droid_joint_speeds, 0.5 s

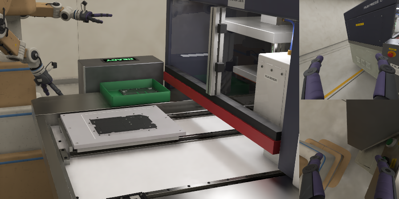R joints -28 36 -49 106 19 -34 108, 166 -213 769, 45 21 -87, 42 -91 0, 126, tips 0 -74 146, 0 74 146. L joints 7 28 7 82 -44 13 103, 525 301 1046, 82 -56 -7, -57 -81 -13, 126, tips 0 75 146, 0 -74 147. Torso joints 638. Camera -52 -2065 1340, 32 90 -30, 94 -33 1

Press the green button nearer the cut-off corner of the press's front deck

[-0.01, 0.04, 0.02, 0.00, -0.03, 0.03, 0.04, 0.00, 0.000, 0.000, 0.000, 0.000, 0.000, 0.000, 0.00, 0.00, 0.00, 0.00, 0.00, 0.00, 0.00, 0.00, 0.000, 0.000, 0.000, 0.000, 0.000, 0.000, 0.000]
